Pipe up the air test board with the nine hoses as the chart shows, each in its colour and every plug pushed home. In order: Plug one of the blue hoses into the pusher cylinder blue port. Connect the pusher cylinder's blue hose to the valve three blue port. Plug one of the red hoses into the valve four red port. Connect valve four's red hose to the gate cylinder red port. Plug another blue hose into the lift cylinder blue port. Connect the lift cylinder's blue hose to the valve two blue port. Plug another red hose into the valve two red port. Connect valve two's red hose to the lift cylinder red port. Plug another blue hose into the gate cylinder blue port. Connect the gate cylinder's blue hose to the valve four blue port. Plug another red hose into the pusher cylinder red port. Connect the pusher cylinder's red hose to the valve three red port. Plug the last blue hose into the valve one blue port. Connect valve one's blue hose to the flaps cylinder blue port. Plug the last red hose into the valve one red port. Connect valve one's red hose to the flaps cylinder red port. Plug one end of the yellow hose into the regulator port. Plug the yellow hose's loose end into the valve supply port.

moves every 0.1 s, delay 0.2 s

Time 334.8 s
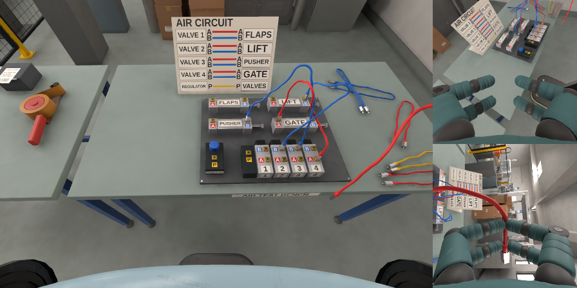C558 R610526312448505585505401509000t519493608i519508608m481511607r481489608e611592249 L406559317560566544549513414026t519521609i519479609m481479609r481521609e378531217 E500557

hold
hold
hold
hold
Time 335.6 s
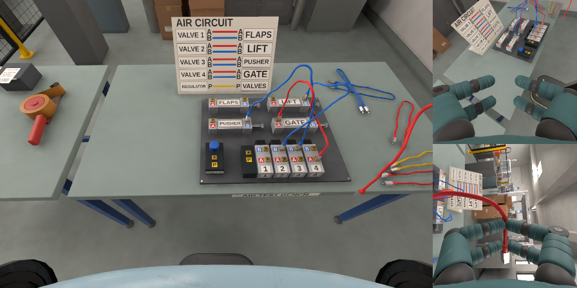C558 R610526312448505585505401509000t519493608i519508608m481511607r481489608e611592249 L406559317560566544549513414026t519521609i519479609m481479609r481521609e378531217 E500557

R458496490497487499500
R441495487496482498500
R435495485495479497500
R433496484494478496500
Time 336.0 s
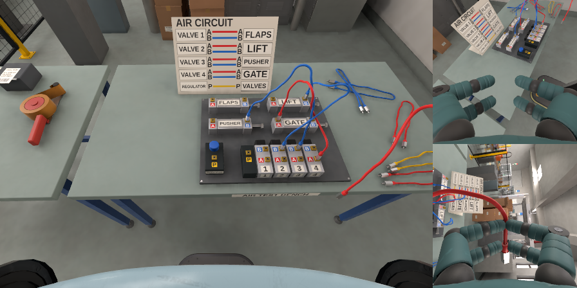C558 R604525311443506582504401511000t519493608i519508608m481511607r481489608e611592250 L406559317560566544549513414026t519521609i519479609m481479609r481521609e378531217 E500557

R433497485494478496500
R433498486494478496500
R432499488494479496500
R432499490493479495500
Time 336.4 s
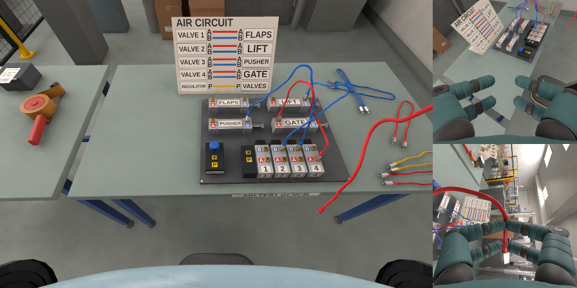C558 R581524307426514565496402517000t519493608i519508608m481511607r481489608e613589251 L406559317560566544549513414026t519521609i519479609m481479609r481521609e378531217 E500557

R432499492493480495500e516470507
R432499494492481496500
R432500495493483497500
R432500497493485497500
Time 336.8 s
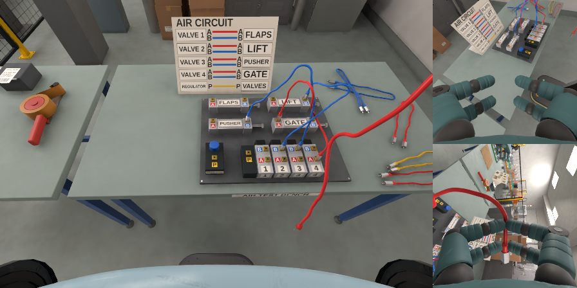C558 R557523304413524544486404523000t519493608i519508608m481511607r481489608e617581254 L406559317560566544549513414026t519521609i519479609m481479609r481521609e378531216 E500557

R433500499493488498500e506453523
R434499502494490499500e491467542
R434499505495492500500e476480556
R432499508496494500500e465486562
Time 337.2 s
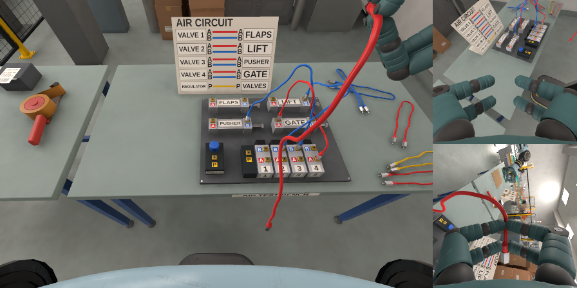C558 R532524303408531525476407528000t519493608i519508608m481511607r481489608e622564259 L406559317560566544549513414026t519521609i519479609m481479609r481521609e378531217 E500557

R431499510497497500500
R432499514497499502500
R434499519498502503500
R438499527499504504500
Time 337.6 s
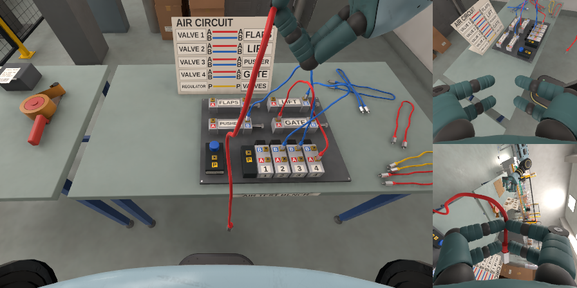C558 R509524306407533515473409532000t519493608i519508608m481511607r481489608e612558279 L406559317560566544549513414026t519521609i519479609m481479609r481521609e379531216 E500557

R441498534500507505500
R446498541500509506500
R450498546500510507500
R455499550501512507500
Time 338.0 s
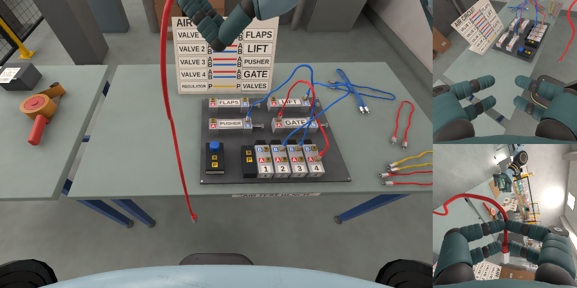C558 R487523315406531517476409535000t519493608i519508608m481511607r481489608e597555294 L406559317560566544549513414026t519521609i519479609m481479609r481521609e379531216 E500557

R459500553502513508500e465497514
R464501556502514508500
R469502559502515509500
R474505562502515510500
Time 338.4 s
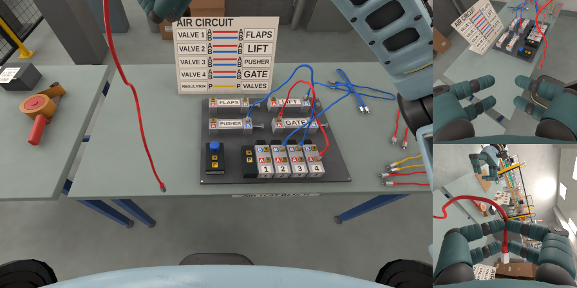C558 R471523333407524528487408537000t519493609i519508608m481511607r481489608e583553301 L406559317560566544549513414026t519521609i519479609m481479609r481521609e379531216 E500557

R480508564503516511500
R489515563502516511500
R499523560502516511500
R509536551499514511500
